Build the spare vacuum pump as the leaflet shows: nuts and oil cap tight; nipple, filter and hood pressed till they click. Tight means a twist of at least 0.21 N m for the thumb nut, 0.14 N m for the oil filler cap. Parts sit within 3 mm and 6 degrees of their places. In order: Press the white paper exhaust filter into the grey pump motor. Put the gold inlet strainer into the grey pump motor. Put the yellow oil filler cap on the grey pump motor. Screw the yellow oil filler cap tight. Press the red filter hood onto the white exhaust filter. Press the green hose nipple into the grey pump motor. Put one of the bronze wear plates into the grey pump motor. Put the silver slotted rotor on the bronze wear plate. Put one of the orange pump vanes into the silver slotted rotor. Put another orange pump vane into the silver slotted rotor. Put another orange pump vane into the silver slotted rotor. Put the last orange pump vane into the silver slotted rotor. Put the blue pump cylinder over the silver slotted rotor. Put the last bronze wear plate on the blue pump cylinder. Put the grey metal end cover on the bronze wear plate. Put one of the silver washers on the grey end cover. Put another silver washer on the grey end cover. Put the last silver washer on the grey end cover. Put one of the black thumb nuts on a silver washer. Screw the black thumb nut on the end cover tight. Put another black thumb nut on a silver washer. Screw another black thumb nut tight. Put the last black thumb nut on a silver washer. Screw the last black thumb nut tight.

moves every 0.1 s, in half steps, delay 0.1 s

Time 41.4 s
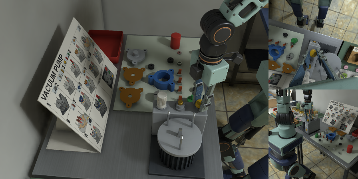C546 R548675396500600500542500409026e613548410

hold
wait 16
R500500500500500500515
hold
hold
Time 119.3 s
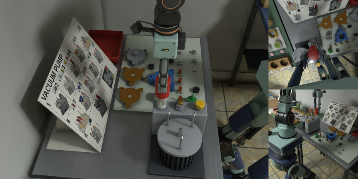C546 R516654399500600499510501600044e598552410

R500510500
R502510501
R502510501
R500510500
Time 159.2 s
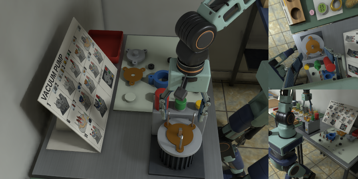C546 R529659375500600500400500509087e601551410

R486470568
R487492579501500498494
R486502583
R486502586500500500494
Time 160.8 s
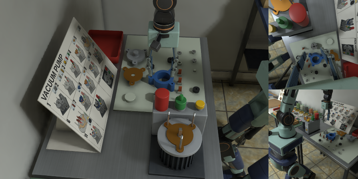C546 R519678432501600500400501509063e588556424

R498584509
R503580503
R502576501
R502566501
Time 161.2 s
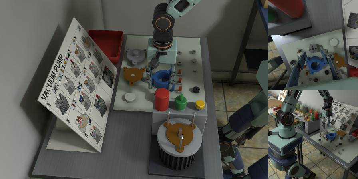C546 R518696434500600500400500509059e578562426

R502552501
R501542498
R498530499
R498520499
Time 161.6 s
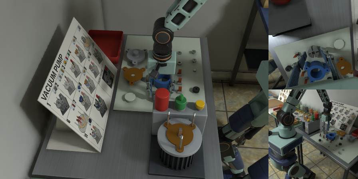C546 R519706434500600500400500509059e572566427

hold
R500502500
hold
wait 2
R500500500500500500460
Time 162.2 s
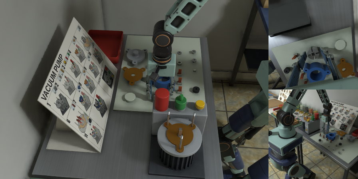C546 R519707433500600500400500509059e571567427

R500500500500500500460
R500500500500500500460
R500500500500500500460
R500500500500500500490
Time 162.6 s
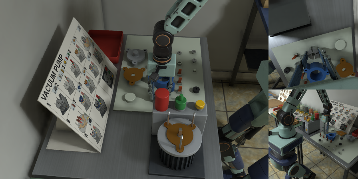C546 R519707433500600500400500509044e571567427

R500500500500500500490
R500500500500500500490
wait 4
R500492500
R500484500501500498500
R500472500
R498460499
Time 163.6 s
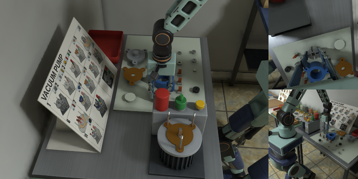C546 R519704433501600501400501509044e573566427

R498446499
R498436499
R498426499
R498418499
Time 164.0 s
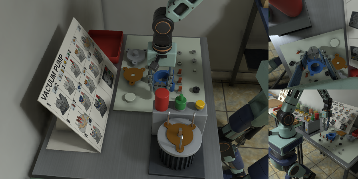C546 R518691433500600501400500509044e581560425

R498414499
R500414497
R501412493
R502412486
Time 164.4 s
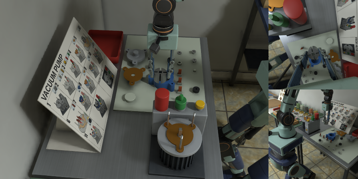C546 R518672432500600501400500509044e591554424

R503414476
R505422467
R508434451
R511452435
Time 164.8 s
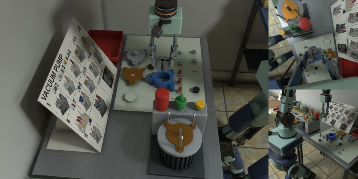C546 R519655425500600501400500509044e600551421

R515476422
R517490417
R517498417
R514500417
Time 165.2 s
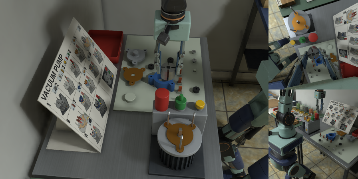C546 R523652407500600501400500509044e604550417

R513500416
R516500415
R517500417
R516502418
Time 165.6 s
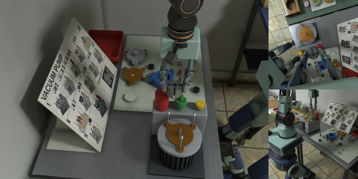C546 R526653389501600501400500509044e603550414

R514508420
R514518427
R511536451
R505550476
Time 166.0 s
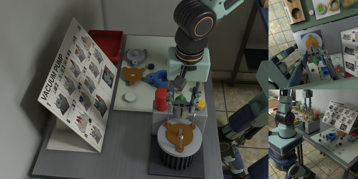C546 R529656374501600501400500509044e601551411

R502548491
R501538496
R500526500
R500516503
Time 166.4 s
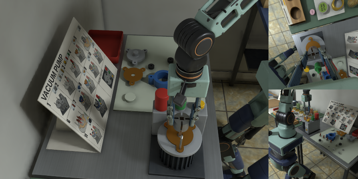C546 R529667372501600501400501509044e596553409

R502506501
hold
hold
hold
hold
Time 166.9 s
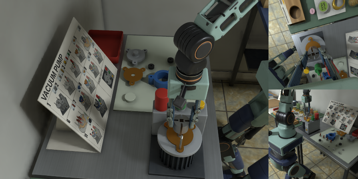C546 R529668372501600501400501509044e595553409

R500498500
R501502498
R503506500
R503508500
R500506500
R498506499
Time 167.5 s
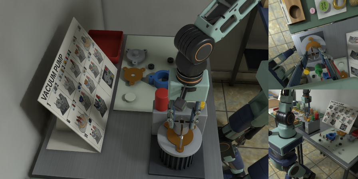C546 R530669372501600501400501509044e595553408

R500506500
R500506500
R500506500
R500508500
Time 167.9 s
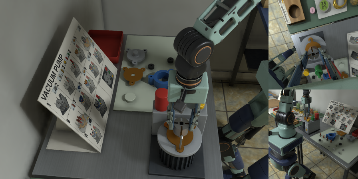C546 R529671372501600500400501509044e594554408

R502506501
R502504501
R500504500
R500506500
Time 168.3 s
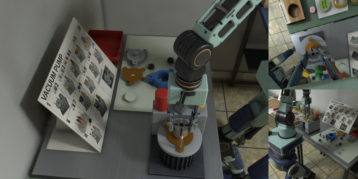C546 R530673372501600500400501509044e593554408

R500508500
R502506501
R502506501
R500506500
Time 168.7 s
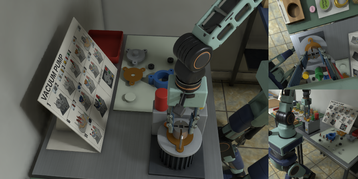C546 R530675372501600501400501509044e592554408

R500506500
R500506500
R500504500
hold
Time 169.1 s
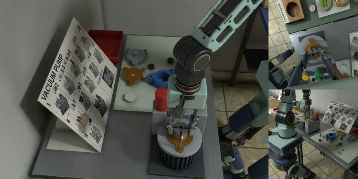C546 R530677372500600501400500509044e591555407

R500498500
hold
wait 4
R500500500500500500515
R500500500500500500512
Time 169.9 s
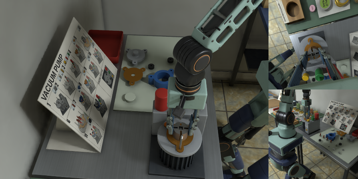C546 R530677372501600501400500509045e591555407

hold
hold
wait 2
R500494500
R500488500
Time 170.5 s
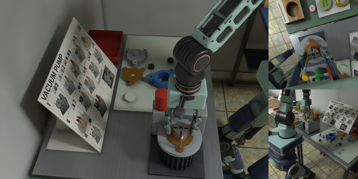C546 R530677372501600501400501509056e591555407

R500476500
R500466500
R500450500
R500440503500500500503
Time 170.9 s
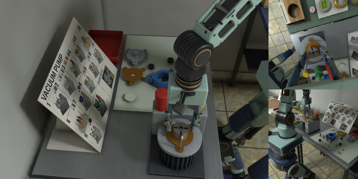C546 R530670372500600501400500509056e595553408

R502436513500504500503
R504440522500510500495
R505458534500520500500
R504480541500528500489
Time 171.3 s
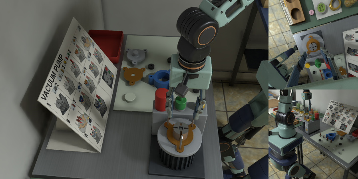C546 R530657376500600500401500515059e603550411

R505494549501532498500
R508498555501532498487
R509500556500532500500
R508500555500532500497
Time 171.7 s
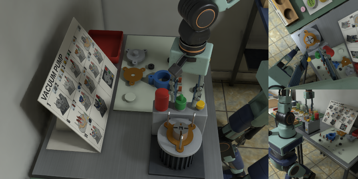C546 R531655387500600500407500538046e608549414

R509502556500534500500
R509504553501532498496
R509502556501532498500
R509502556500532500497
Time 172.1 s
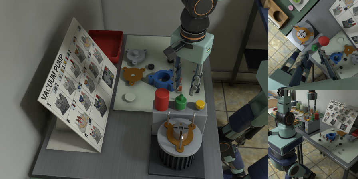C546 R533656397500600500418500557039e611548415

R509502556500532500500
R509504556501534498497
R506508553501534498500
R508512549502532501496
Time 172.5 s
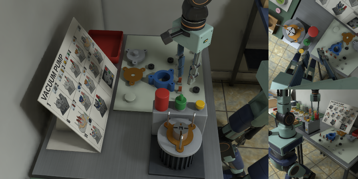C546 R535657411501600500437501578033e614548417

R507520543502532501500
R507528538500532500497
R504538532500532500500
R505542528501532498497
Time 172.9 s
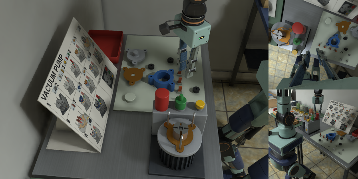C546 R537662420500600499458501591026e612548418

R505548525503534500500
R503552524502532501497
R503552521500532500500
R504552520500532500496
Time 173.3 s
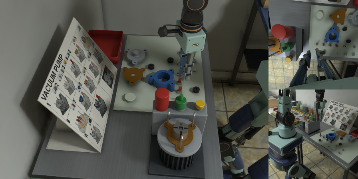C546 R537673426501600500482500598021e606549419

R503550518502532501500
R504552517502530501500
R502560513500522500500
R501570511500514500500
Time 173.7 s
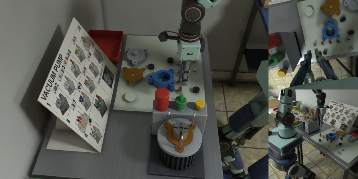C546 R538684430501600500505500600017e597552420

R501570508
R500564503
R499554502
R500544500
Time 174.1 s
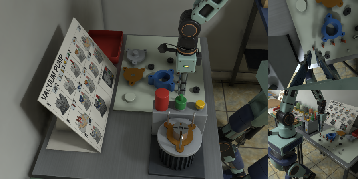C546 R538698431501600500509500600017e587556421

R500528500
R501516498
hold
R502502501
